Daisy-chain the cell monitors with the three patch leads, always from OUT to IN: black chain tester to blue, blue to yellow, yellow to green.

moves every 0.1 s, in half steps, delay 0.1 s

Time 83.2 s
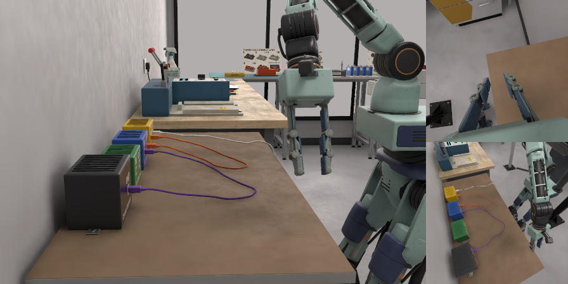C513 R548557458504591458401500490040e567453562

hold
hold
hold
hold
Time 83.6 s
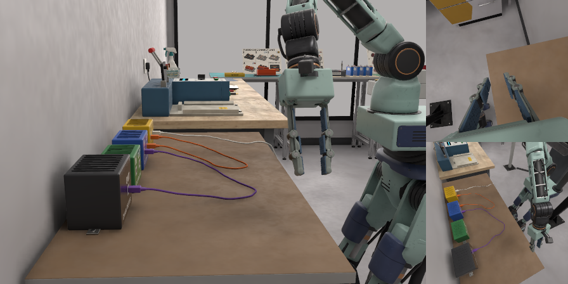C513 R548557458504591458401500490040e567453562

hold
hold
hold
hold
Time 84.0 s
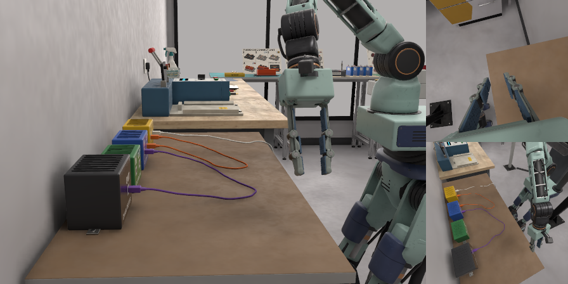C513 R548557458504591458401500490040e567453562

hold
hold
hold
hold
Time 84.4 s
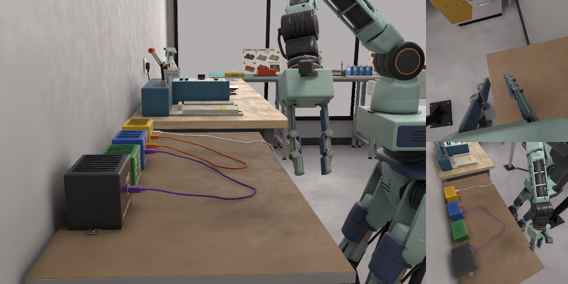C513 R548557458504591458401500490040e567453562

hold
hold
hold
hold
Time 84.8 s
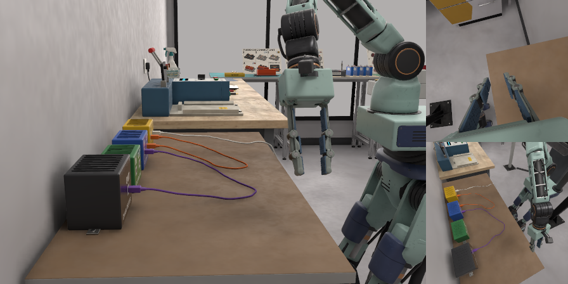C513 R548557458504591458401500490040e567453562

hold
hold
hold
hold
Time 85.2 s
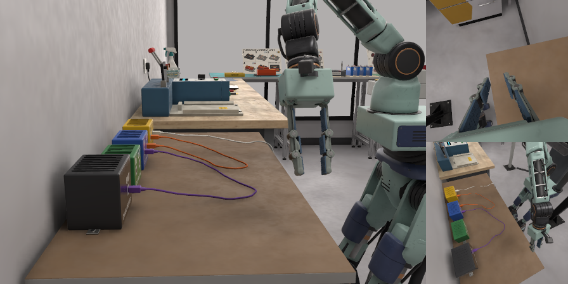C513 R548557458504591458401500490040e567453562

hold
hold
hold
hold
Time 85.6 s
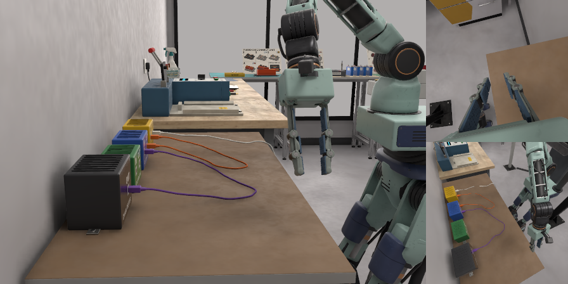C513 R548557458504591458401500490040e567453562

hold
hold
R495498519500504500540
R490496542500508500540
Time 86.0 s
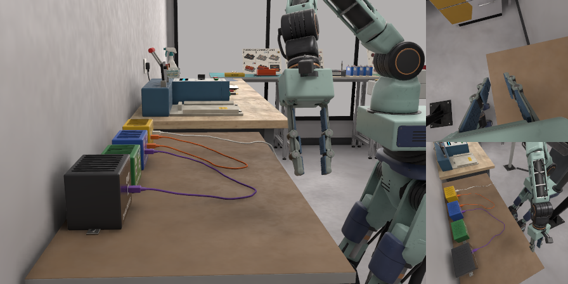C513 R548557458504591458400500490040e567453562

R483494566498512501540e516478552
R478494584498518501536e524470566
R473496599498520501500e533466571
R473496603498520501500e537468569
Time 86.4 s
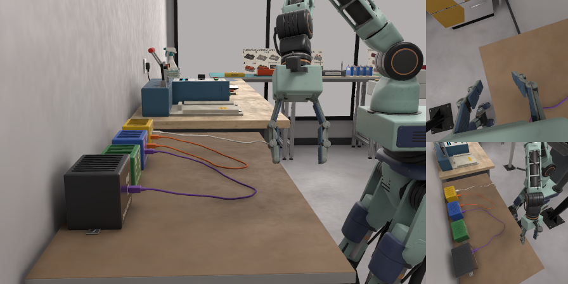C513 R543556477497590456400499503089e573446577

R475496607499522503500e541470569
R477496608499522503500e544474566
R480498603498522501500
R476498604500522500500
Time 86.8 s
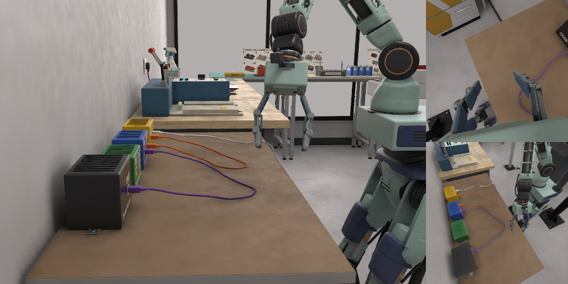C513 R538555498489589456402497518089e581441588

R478498610500522500500
R484498612498522501500
R485498609498522501500
R484500608498522501500
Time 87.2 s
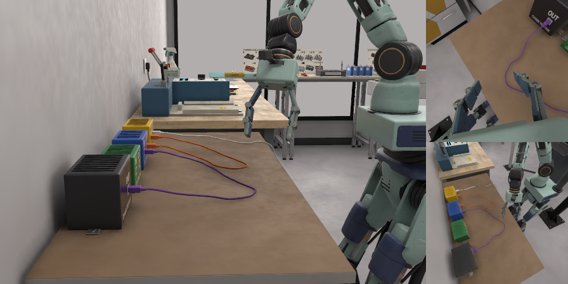C513 R534554522481588457406497535089e592438602

R485502605498522501500
R493504604499522503500
R502502604501522502500
R505500607500524500500
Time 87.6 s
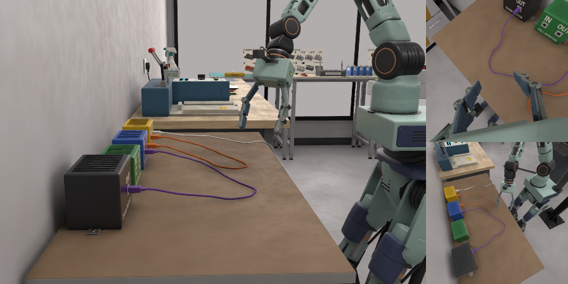C513 R532554548472587460415496552089e607437615

R506502609498524501500
R504506605498522501500
R510508607498522501500
R517508608499524503500
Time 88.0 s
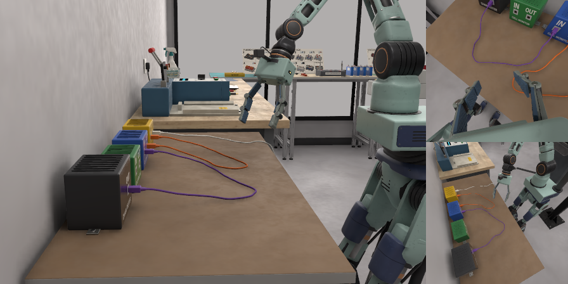C513 R533555569465586464424497565089e617438622

R524508605499524503500
R527508602500522500500
R529506605500522500500
R530506605500522500500
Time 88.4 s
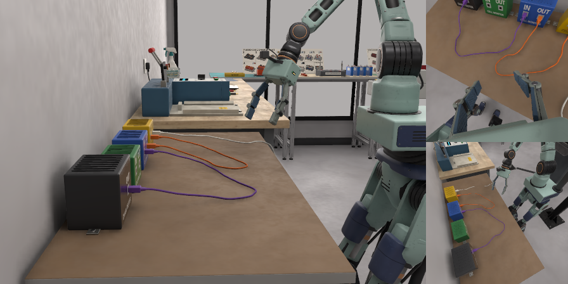C513 R539557592458585469436497577089e633441629

R532508604498522501500
R532510604498522501500
R533510601501522502500
R534510598501524502500
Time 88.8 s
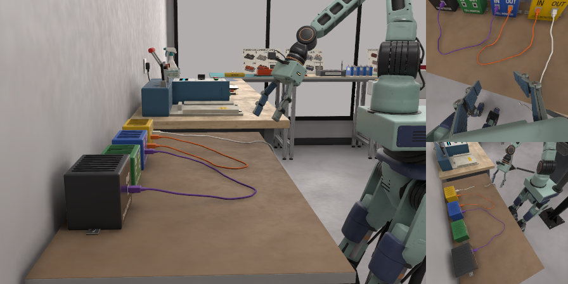C513 R546558616452584475450497587089e648445633

R534512597500524500500
R536516593498522501500
R542522591498524501500
R550530585498524501500
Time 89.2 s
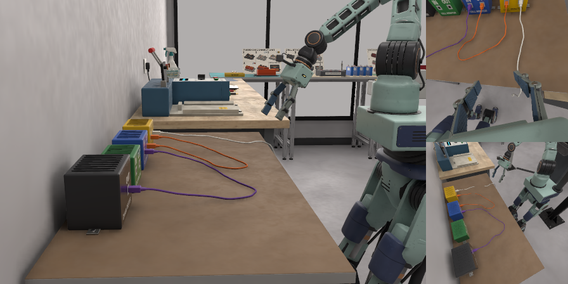C513 R556562639447583484468498595089e662451635

R555548570500524500500
R561564554500524500500
R563578534500522500500
R560586517498520501500
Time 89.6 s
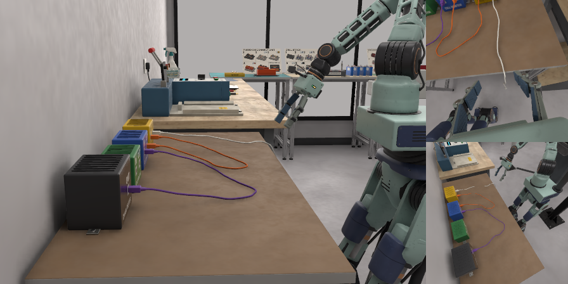C513 R567573651444582491483499599089e668456636

R552590510500516500500
R545594509500512500500
R533598505500508500500
R521600504
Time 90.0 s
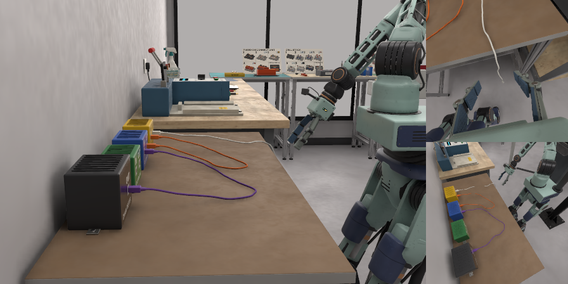C513 R578594653442581496494500600089e672467643

R508586503501502497500
R501570502
R501548502
R502528499
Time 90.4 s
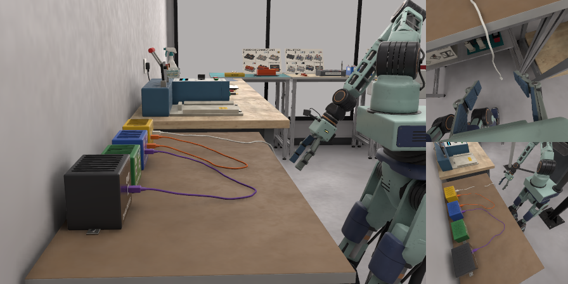C513 R579612654442581497495500600089e669481652

R503514497
R504506498
R502502499
hold
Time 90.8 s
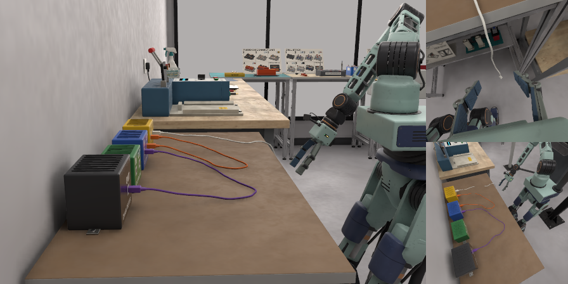C513 R580615654442582497495500600089e668484654

hold
hold
R486510497500500500460
R470522496500500500460
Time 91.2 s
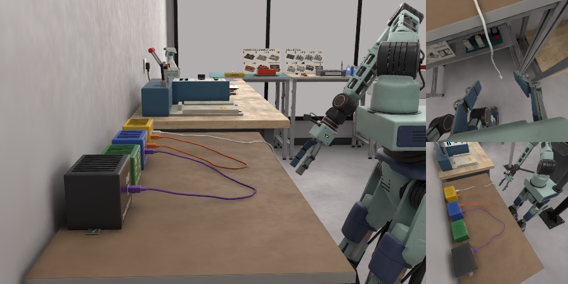C513 R580615654442582498496500600089e667483654

R455530496500500500460
R446534497500500500462
R450538496
R460536498
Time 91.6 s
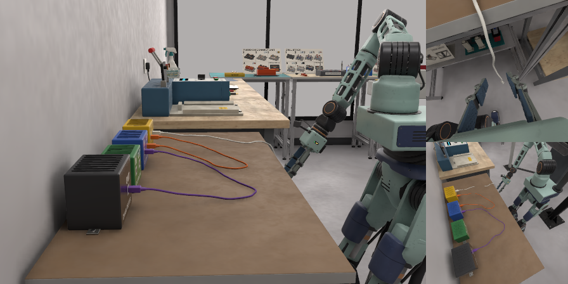C513 R569622653442582497495500600045e656488660

R468534497
R469532498
R471528499
R475524498
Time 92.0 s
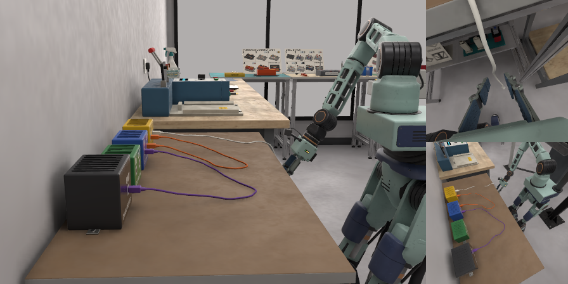C513 R562630652442582497495500600041e645495664

R482516499
R489510500
R496504500
hold
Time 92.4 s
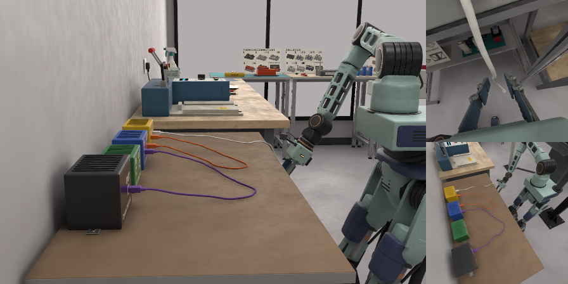C513 R558633652442582497496500600041e640499665

hold
R500500500502500499460
hold
hold
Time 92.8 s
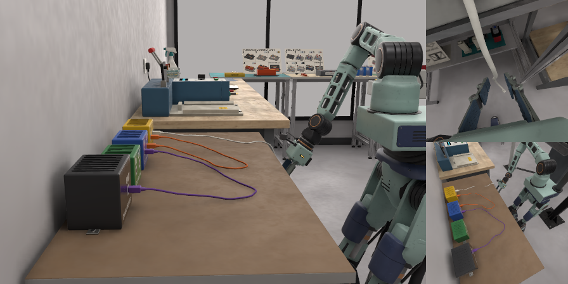C513 R558633652443582498495500600040e639499665

hold
hold
hold
hold
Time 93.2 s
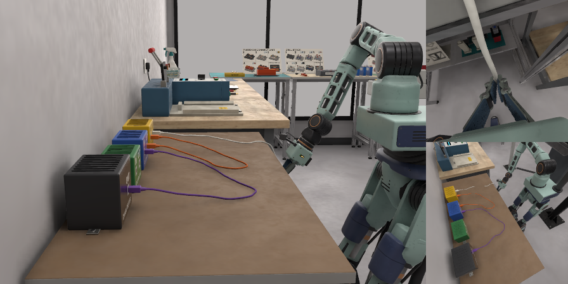C513 R558633652443582498496500600004e639498665

hold
R501496502
R506480499
R510460498
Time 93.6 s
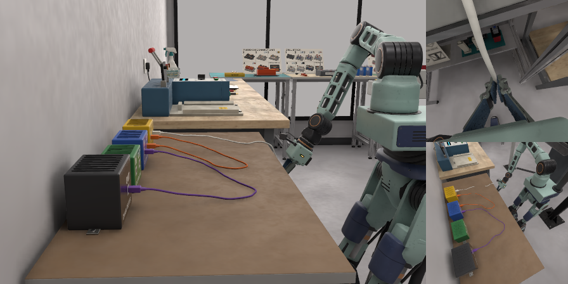C513 R559632652443582498496500600004e639498665

R513436499
R515420500
R519412498498500501500
R519408498
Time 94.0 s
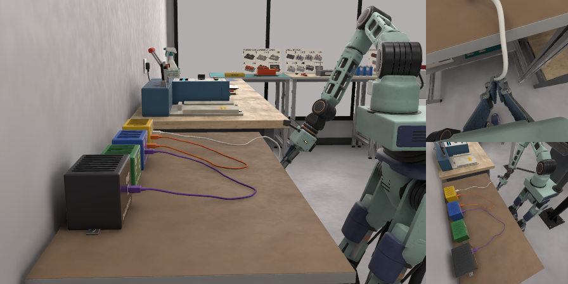C513 R562617652443582498496499600003e643485661

R514406496498502501500
R508404492497506499500
R503402488497508499500
R502402484497510499500
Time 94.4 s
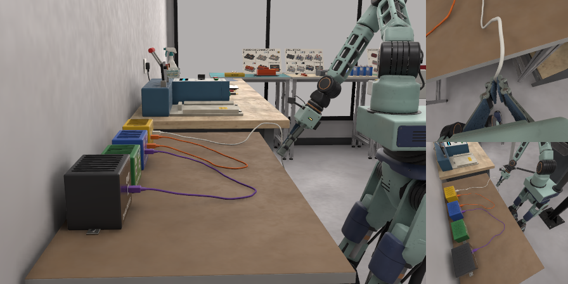C513 R565596651443582500499500600003e651467651

R495402483497514499500
R489404481497516497500
R489404479497516497500
R492406477497518499500
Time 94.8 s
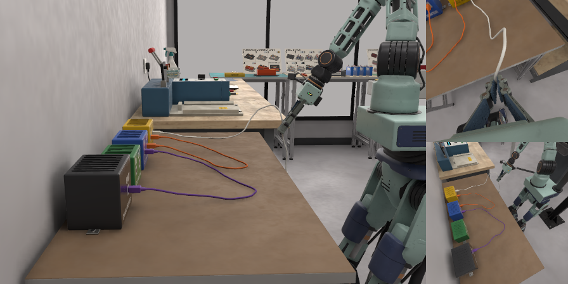C513 R564575646446584504510501599003e652447634

R493406479497518499500
R490408482497518497500
R490410487495518498500
R490414487496516500500
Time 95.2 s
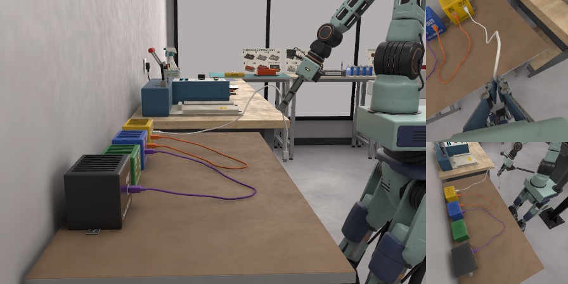C513 R562554642450586511525502597003e653433610

R488418481496516500500e521484423
R480422474495518498500e532498449
R471432463497520497500e532506479
R459442450497522497500e513502490
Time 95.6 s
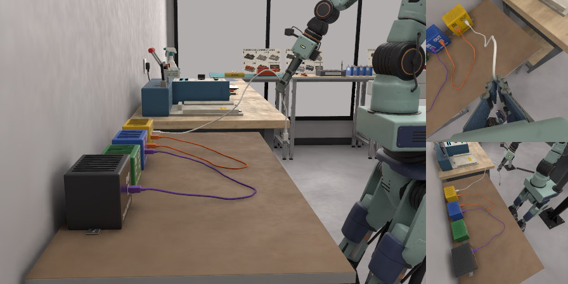C513 R559538637454587515538504593003e656429593

R447462438497524497500e481492491
R437486427497522497500e451486493
R436500423497520497500e438484492
R436502423497520497500e433488492
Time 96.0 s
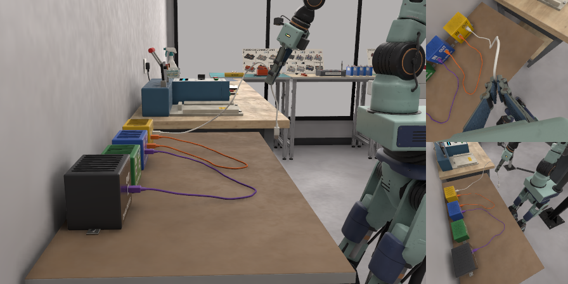C513 R546531621460589521555504584003e649426590

R438500422497520497500e429490487
R438502422497520497500e424490476
R437504427496520500500e421492458
R435504426495520498500e418498433
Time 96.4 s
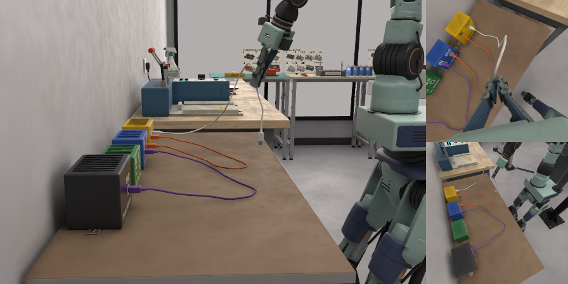C513 R534532606466591525566504575003e636425586

R436502428497520497500e421506410
R437500427497520497500e429514398
R440498428497518499500
R443504429497518497500
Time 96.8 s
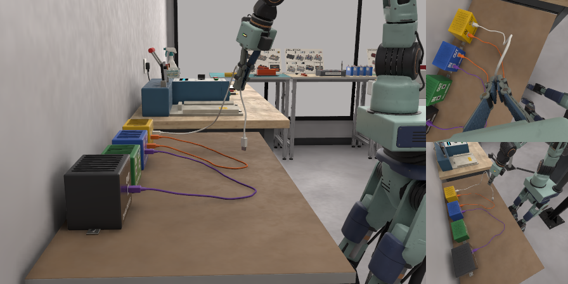C513 R520532590473592528577504564003e618426567

R444508426497520497500e438536407
R441510425497520497500e438544414
R438508424497518497500e440554417
R437506425497518497500
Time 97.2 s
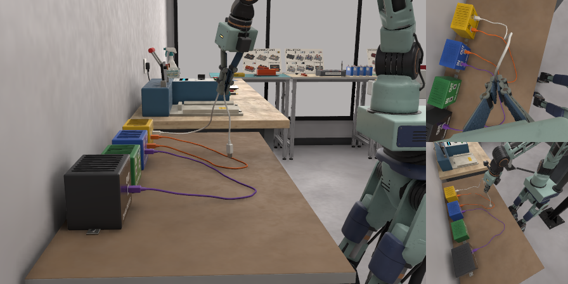C513 R505534571481594530587502550003e601437542

R437504425497520497500e439564435
R436504430497520497500e438570442
R441506434497518499500
R450508441497514499500e449564468
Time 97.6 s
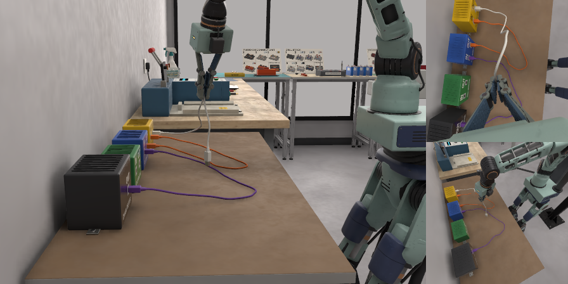C513 R493535557487595530593501538003e590449532

R465506454497510499500e461552476
R478502470497508499500
R489500485
R495500493
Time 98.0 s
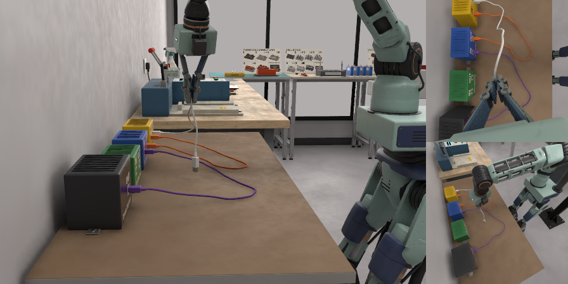C513 R486536548491595530595500530003e580460527

R498498495
hold
R500500500
hold
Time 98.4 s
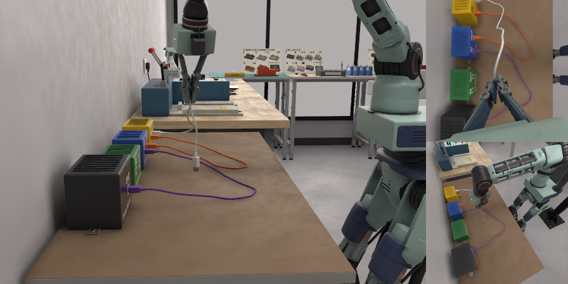C513 R486535547491595529595500530003e580461527

hold
hold
hold
hold
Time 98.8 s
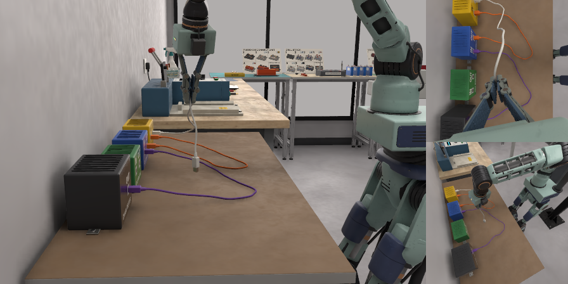C513 R486536547491595529595500530003e580461527

hold
hold
hold
hold
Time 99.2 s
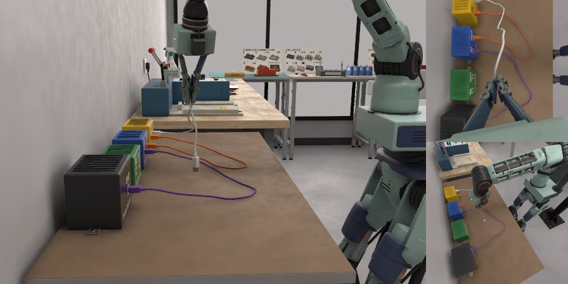C513 R486536547491595529595500530003e580461527

hold
R492516497
R482532495
R481540497501502502500
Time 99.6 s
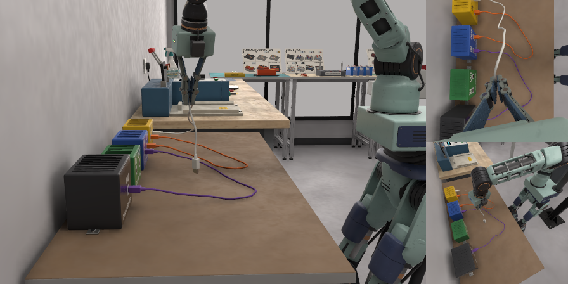C513 R485538546491595529595500530003e579462526

R488540503497502503500
R509534511494500507500
R530530519493498510500
R544526526491498510500
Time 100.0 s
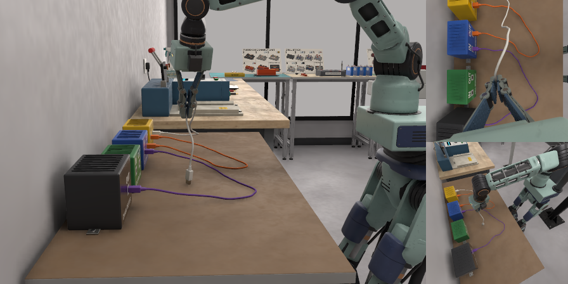C513 R486547549487596526595505530003e581462525

R544524531489500509500
R540530533489502509500e533456520
R539534529491500508500e527460523
R539538529491500510500
